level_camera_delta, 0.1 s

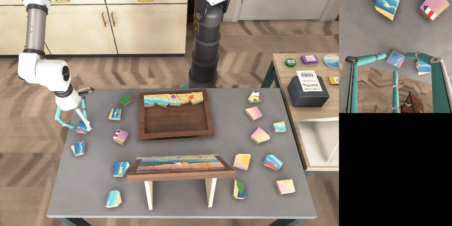R -363 877 548, -1 100 0, -21 0 -98, 59, tips 0 -36 200, 31 18 200, -31 18 200. Base. Camera 1734, -1 83 56, 100 2 0

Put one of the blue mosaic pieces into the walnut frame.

R500507497500505500501t500500500i500500500m500500500 B500500500
